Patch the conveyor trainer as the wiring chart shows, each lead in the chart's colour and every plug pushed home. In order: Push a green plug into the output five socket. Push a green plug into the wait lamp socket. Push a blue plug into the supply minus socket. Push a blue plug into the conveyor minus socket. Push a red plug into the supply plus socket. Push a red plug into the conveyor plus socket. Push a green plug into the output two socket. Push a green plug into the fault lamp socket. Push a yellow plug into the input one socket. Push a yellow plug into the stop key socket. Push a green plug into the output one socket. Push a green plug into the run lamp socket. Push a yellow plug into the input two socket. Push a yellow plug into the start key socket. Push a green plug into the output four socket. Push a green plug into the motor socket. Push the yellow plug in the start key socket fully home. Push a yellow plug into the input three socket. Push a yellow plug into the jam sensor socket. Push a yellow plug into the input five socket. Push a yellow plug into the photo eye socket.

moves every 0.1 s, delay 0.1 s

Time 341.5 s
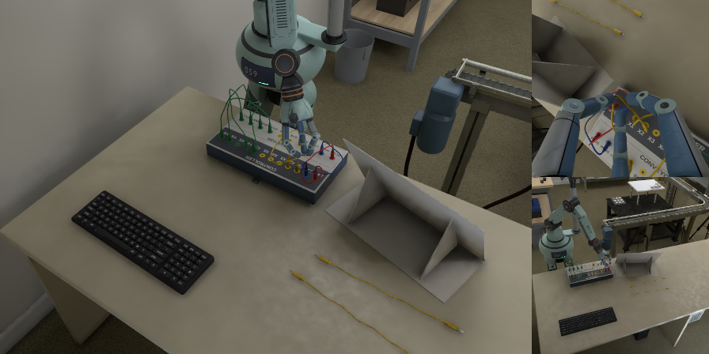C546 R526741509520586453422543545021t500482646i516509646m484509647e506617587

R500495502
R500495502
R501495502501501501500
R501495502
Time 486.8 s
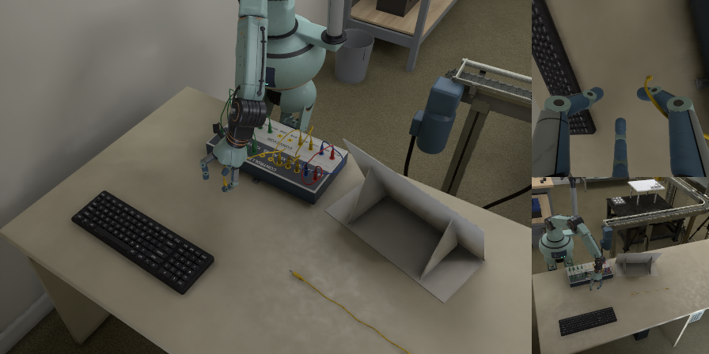C546 R463761499465594498593535505056t500464647i531518647m469518646e493647566

R499520500500500496500
R505522502500500496500
R509521503500500497500
R510521502500500497500
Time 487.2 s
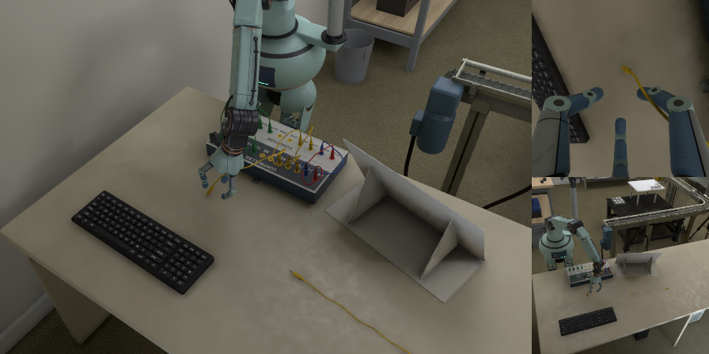C546 R464769500470595498595530506056t500464647i531518647m469518646e491651565

R509517501500500496500
R507514502
R503507501500500498500
hold
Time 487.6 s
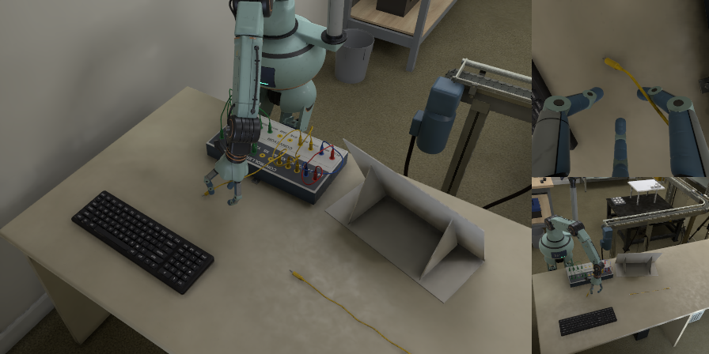C546 R468776500473596499596527506056t500464647i531518647m469518646e492656563

hold
hold
hold
Ri511506500
Ri520512501
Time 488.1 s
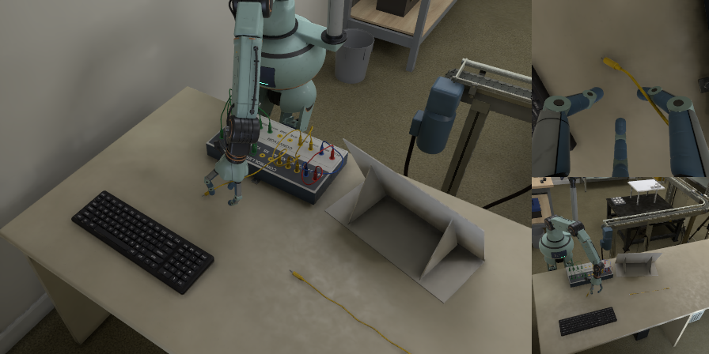C546 R468776500474597499596526506056t500464647i531518647m469518646e492656563

Ri520511501
Ri515508500
Ri511506500
Ri508505500
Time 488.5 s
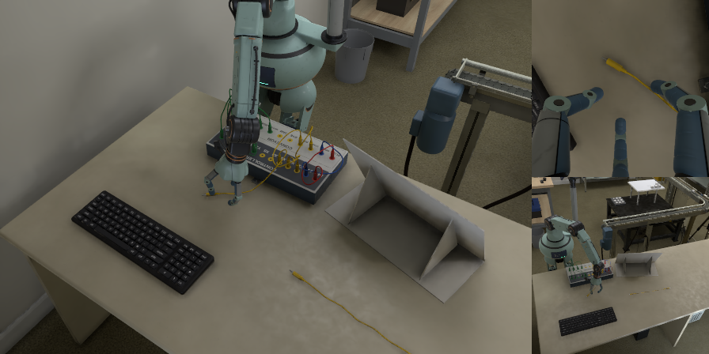C546 R468776500474597499596526506071t500464647i551529648m469518646e492656563

Ri507504500
Ri507504500
Ri506504500
Ri506504499
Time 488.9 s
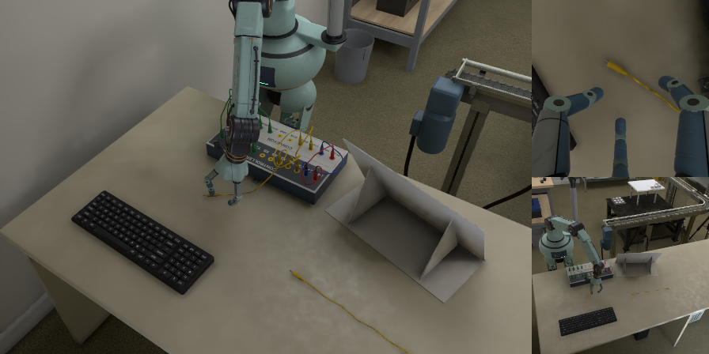C546 R468776500474597499596526506078t500464647i560534648m469518646e492656563

Ri506504499
Ri507504499
R500500500500500501500t500506500i497498499m505497500
R502497503500500504500t500512500i491495499m510494500
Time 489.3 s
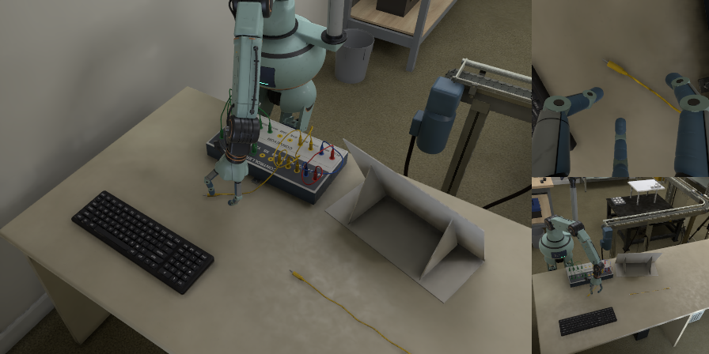C546 R468776500474597499596526506085t500464647i568540647m469518646e492656563

R503495506499500508500t500512500m510494500
R504493508499499514500t500513500i491495499m510494500
R506494510499499518500t500506500i490494500m509494500
R507498511499499521500t500506500i489494500m504497500
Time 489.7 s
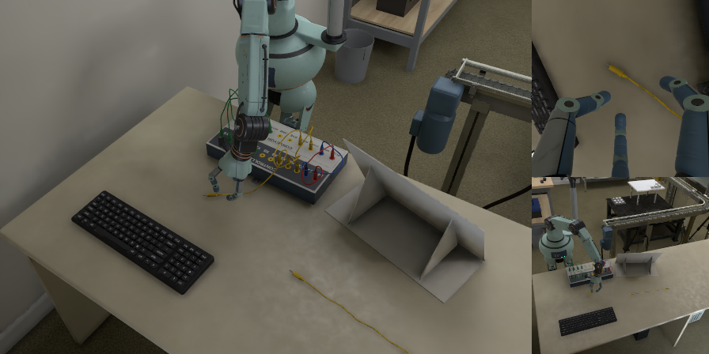C546 R469774502463593498593537506061t500477647i558534646m479512647e496653563

R506502511499499523500t500504500i489494500m504497500
R505507510499499521500i490494500m503499500
R505509508498499518500i490494500
R504509507499500514500i490494500
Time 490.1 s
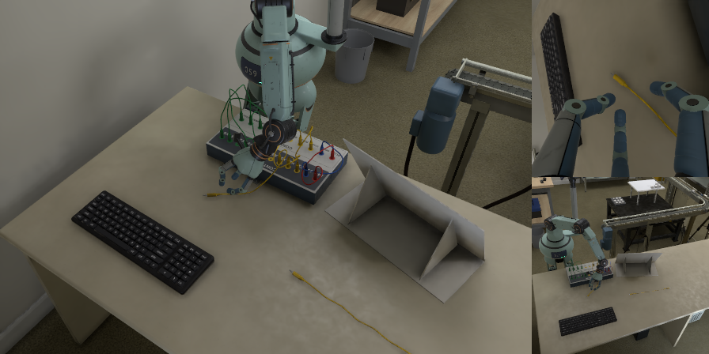C546 R471775507434575495575566506041t500484647i544526646m485508647e508659561

R503507505499500510500i490494500
R501504503i490494500
Ri490494500
Ri490494500
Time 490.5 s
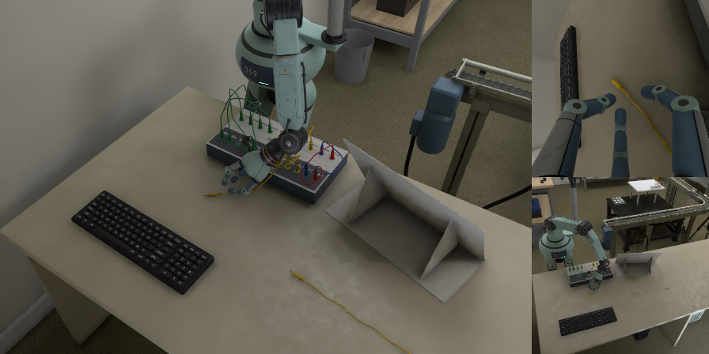C546 R472777509426567494567574505031t500484647i533519647m486508647e511663560

Ri490494500
Ri490494500
Ri490494500
Rt500503498i497498498m504497498
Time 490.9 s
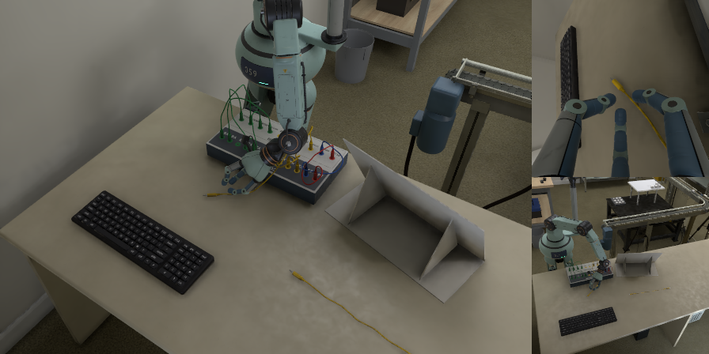C546 R472777509426567494567574505022t500484647i521512647m486508647e511663560

R495502500t500500499i496498500m500499500
R490505499t500499500i496498500m499500500
R484509498501500500500t500498501
R481511498
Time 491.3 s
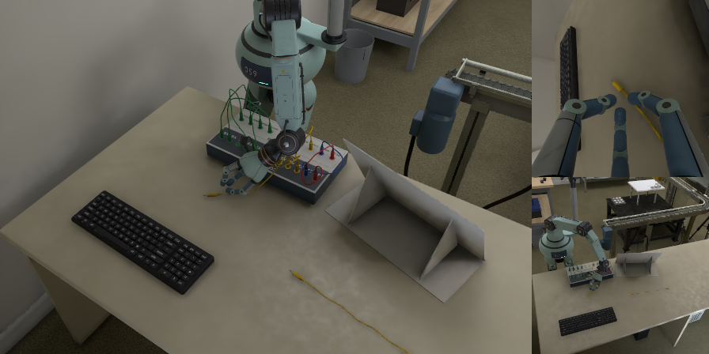C546 R469778509426567494567574505017t500484646i517510646m487507646e510664560

R482511499
R487510499
R493510499
R497510500
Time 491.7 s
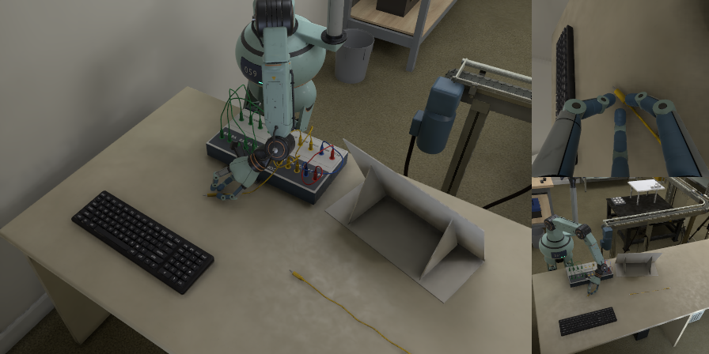C546 R462782508426567495567574506017t500483647i514508646m486508646e505668559

R500511500
R500512500
R499513501m500504502
R498513501i501506503m498506503
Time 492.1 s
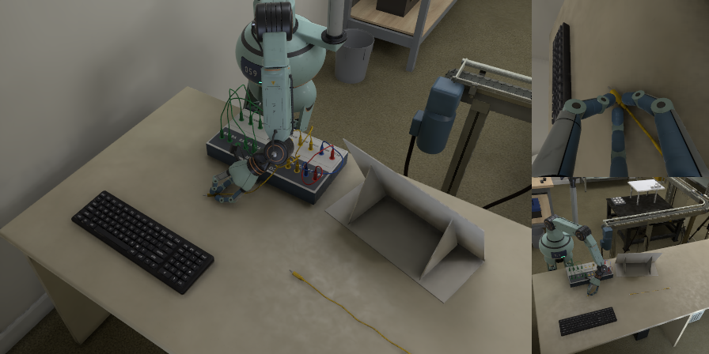C546 R462786508426567494567574505013t500483647i514502645m487502644e505672558

R497512501i502508504m497509504
R497511501t500501500i502511505m496512505
Ri503514505m495514506
Ri503516505m494516506
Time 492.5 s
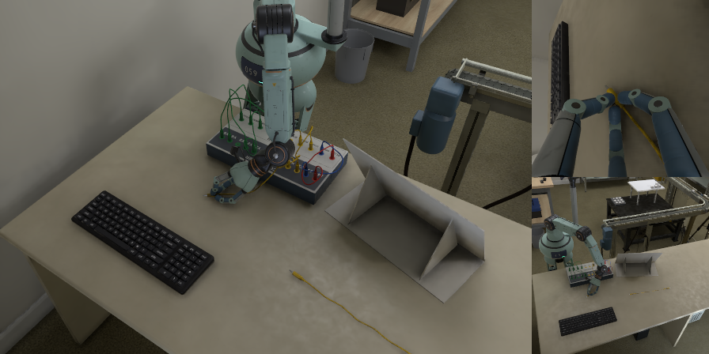C546 R463787508425566494566575505013t500482647i513497644m488497643e506673558

Ri485502496m514502496
R496510501i479498488m521498488
hold
Rt500503499
Ri482500490
hold
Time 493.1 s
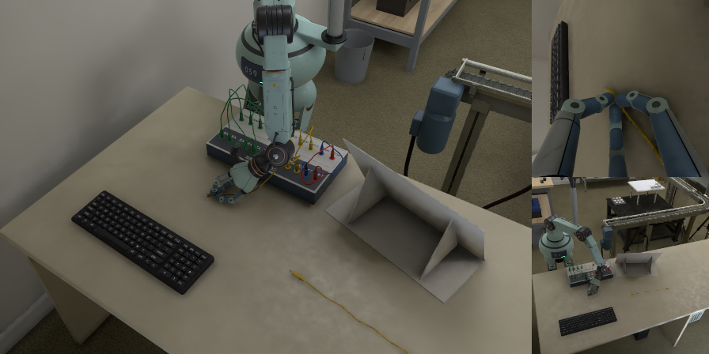C546 R462787508425566494566575505010t500481647i510495642m493496641e506673558

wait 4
R498494503500501499500
R500480505499503498500
R502467504495512495500
R505463505492520491500m517497489
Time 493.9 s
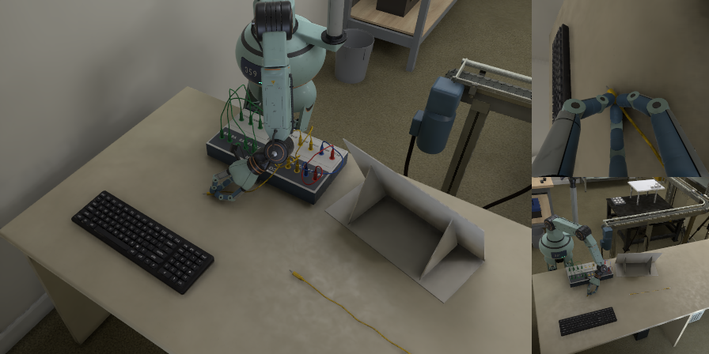C546 R462784509426567495567574503008t500482647i509497642m492497641e505669559

R504465504490524489500t500501500
R503469503490525489500
R503473503490525488500
R503474503490525488500
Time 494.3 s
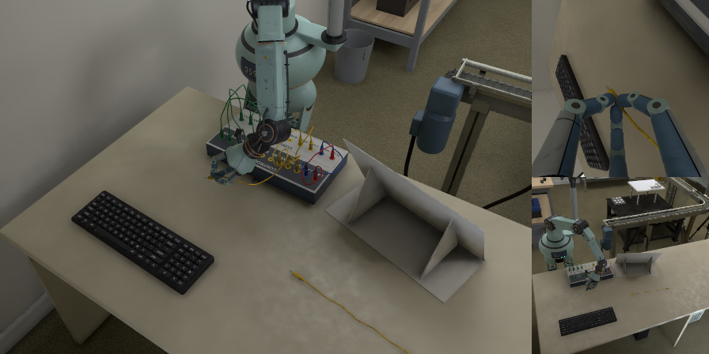C546 R464769511437577506573562470008t500482647i509497642m492497642e502654562

R502475503491525487500
R501476503491525487500
R502478503492525487500
R502479503492526486500
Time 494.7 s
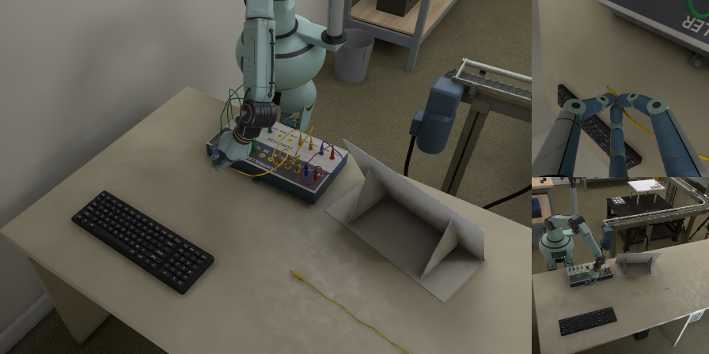C546 R465759513456589514565542437008t500482647i509497642m492497642e497644567

R502479503492525486500
R501479504493525486500
R501480504494525486500
R502481504494525485500
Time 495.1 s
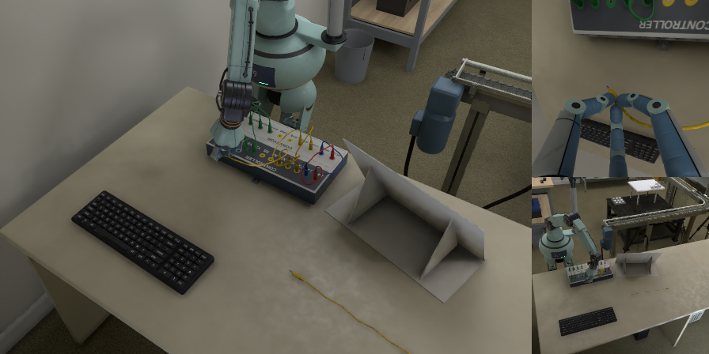C546 R467749515483598514539520410008t500482647i509497642m492497642e488634574

R503482505494525485500
R504483506495525485500
R504483508496525485500
R505484509497524484500
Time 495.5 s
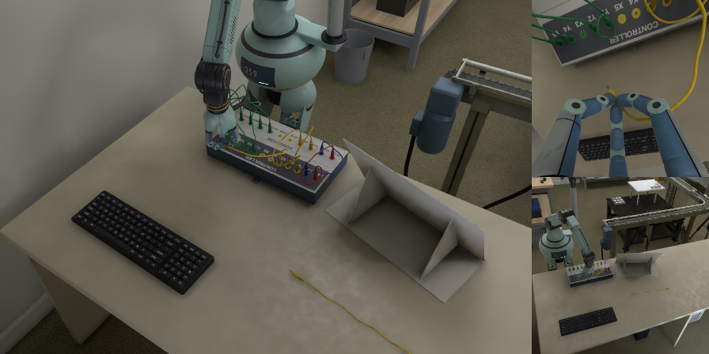C546 R469741517509599507506506400008t500482647i509497642m492497642e482628581

R506486509498524484500
R507487509499525484500
R508488511499525483500
R508489512500524483500
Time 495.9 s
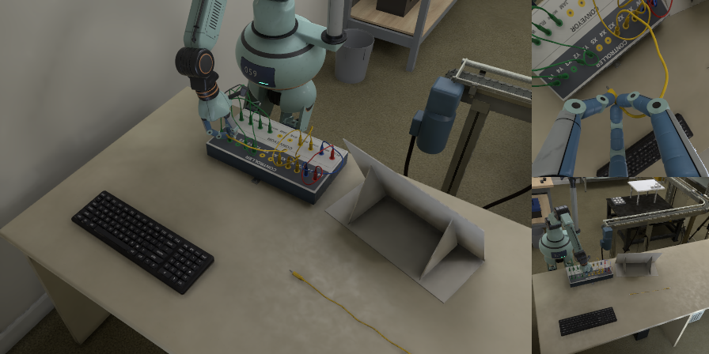C546 R472736520529596498476505403008t500482647i509497642m492497642e479624585

R508492512501524484500
R508494511502523485500
R505496507501514490500
R501499502500504496500
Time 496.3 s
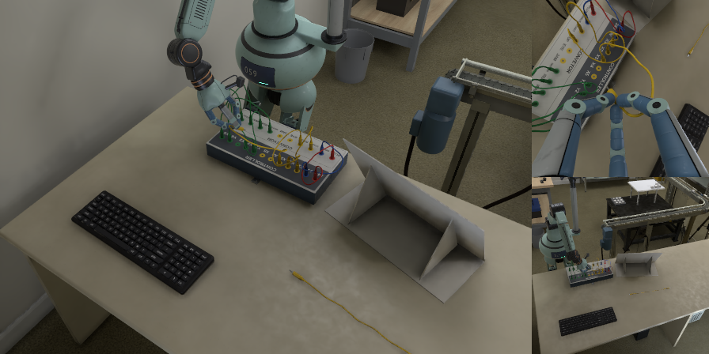C546 R476732525548587484445515418008t500482647i509497642m492497642e475619591

R501500500
hold
hold
R504498506502510493500
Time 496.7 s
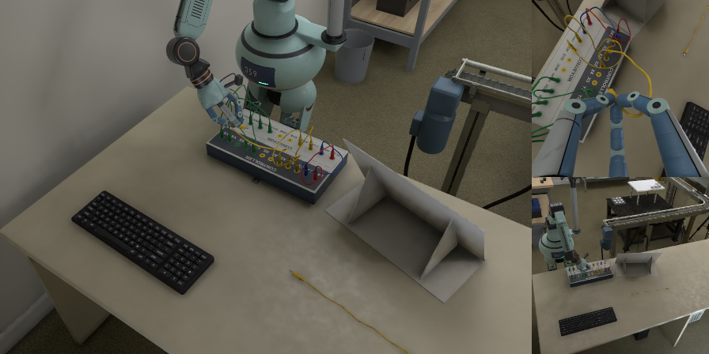C546 R477731525550585483443517420008t500482647i509497642m492497642e474619592

R508497511503520487500
R510496513504524484500
R511497513504524484500
R511498513505523484500
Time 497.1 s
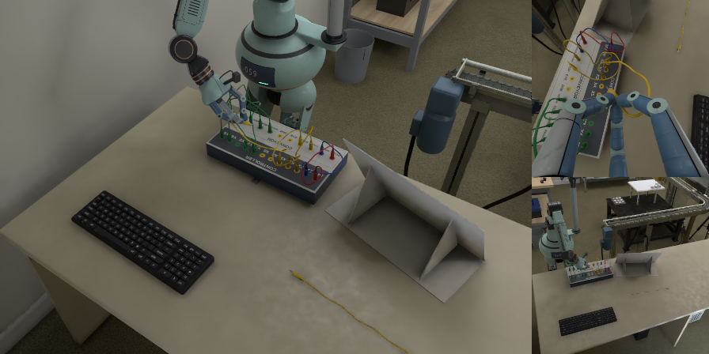C546 R480730529558577473429530436008t500482647i509497642m492497642e473617595

R511499513506523484500
R510500514506523484500
R512500514506523487500
R515499515508523497500
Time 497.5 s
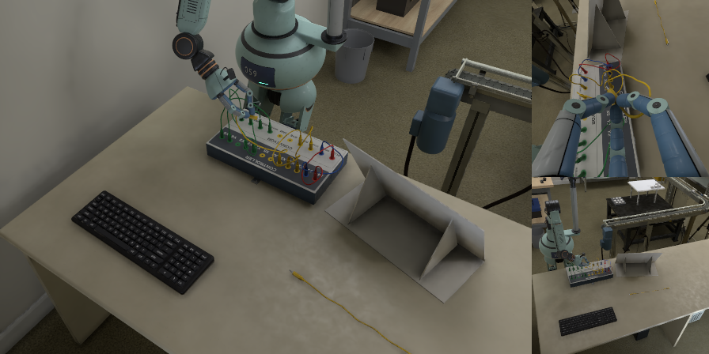C546 R485729534562565457422552466008t500482647i509497642m492497642e471615599

R517499516510520508500
R521499519509512517500
R522499520509503524500
R522500521508498528500
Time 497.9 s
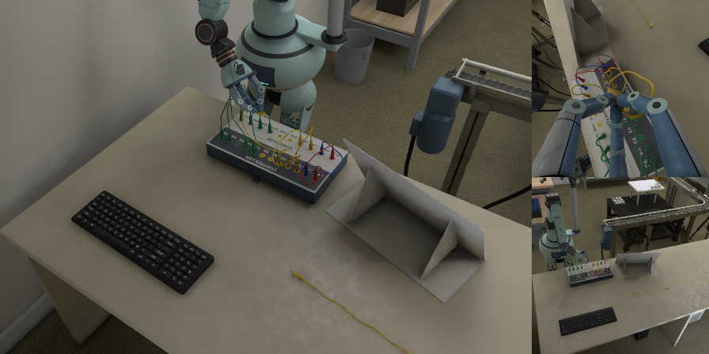C546 R492729541543575450412548496008t500482647i509497642m492497642e482605607

R523502521507495528500
R523506521506494528500
R522510522506492528500
R520514522506491527500
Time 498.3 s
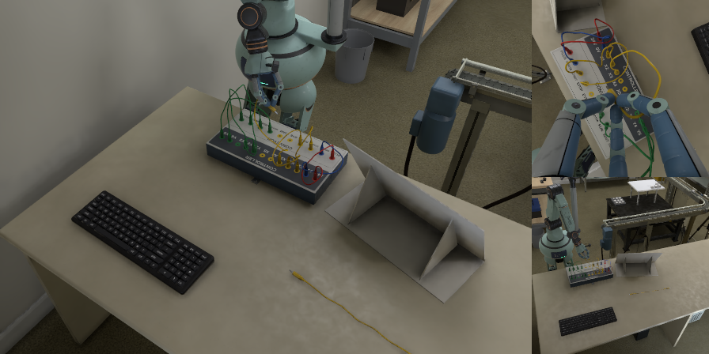C546 R502731551507592461400504493008t500482647i509497642m492497642e500598617

R519518519505490527500
R516522515505489526500
R513528514506489527500
R510532510505489527500
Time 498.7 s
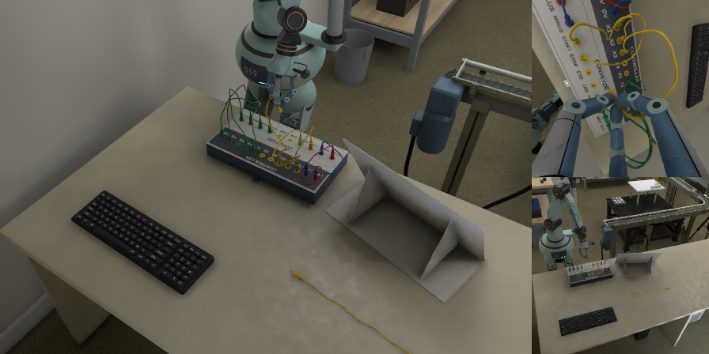C546 R508738558479592466407471479008t500482647i509497642m492497642e510601610

R508533507504489526500
R506532506503490522500
R504528506503493517500
R503524505502496510500
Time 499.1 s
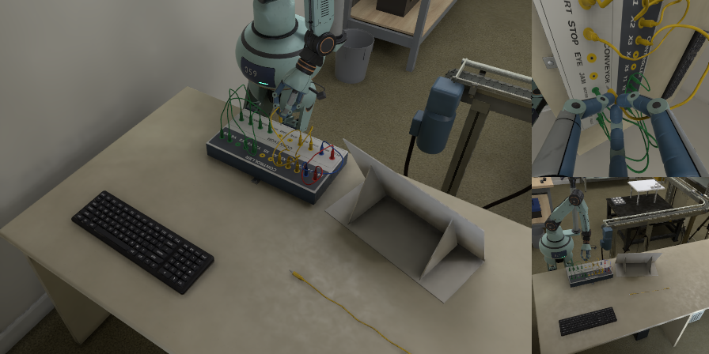C546 R511753562449579466430439462008t500482647i509497642m492497642e534620589

R502519503501498504500
R501511502
hold
hold
